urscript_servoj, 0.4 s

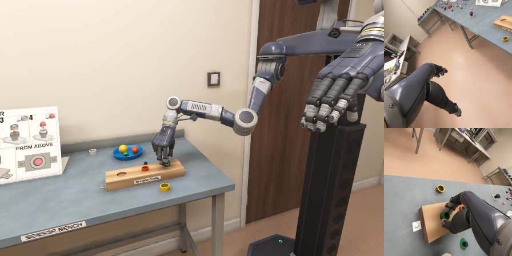R joints -24 52 61 70 -8 -90 -76, 594 -175 59, 0 0 -100, 69 73 0, 18, tips 15 29 124, 23 62 125, 6 62 125, -10 43 56, -22 42 51. L joints 69 72 -34 116 71 -115 24, 395 337 333, 0 0 -100, -100 0 0, 96, tips 15 12 123, 21 -106 124, 4 -106 125, -13 -107 122, -28 -104 102. Torso joints 630. Base. Camera 780 612 439, -34 -90 -29, -93 36 -2
servoj([-0.4207, 0.9036, 1.0601, 1.2276, -0.1369, -1.5767, -1.3233]) # right
rq_move(208) # right
set_thumb([0.015, 0.029, 0.124]) # right
set_index([0.023, 0.062, 0.125]) # right
set_middle([0.006, 0.062, 0.125]) # right
set_ring([-0.010, 0.043, 0.056]) # right
set_little([-0.022, 0.042, 0.051]) # right
servoj([1.2051, 1.2518, -0.5999, 2.0324, 1.2395, -2.0137, 0.4103]) # left
rq_move(0) # left
set_thumb([0.015, 0.012, 0.123]) # left
set_index([0.021, -0.106, 0.124]) # left
set_middle([0.004, -0.106, 0.125]) # left
set_ring([-0.013, -0.107, 0.122]) # left
set_little([-0.028, -0.104, 0.102]) # left
set_torso([0.630])
set_base([0.000, 0.000, 0.0000])

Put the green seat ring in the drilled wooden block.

servoj([-0.4197, 0.8997, 1.0615, 1.2251, -0.1339, -1.5723, -1.3254]) # right
rq_move(247) # right
set_thumb([0.016, 0.038, 0.122]) # right
set_index([0.023, 0.056, 0.124]) # right
set_middle([0.006, 0.057, 0.123]) # right
set_little([-0.021, 0.041, 0.052]) # right
set_base([0.000, 0.000, 0.0002])
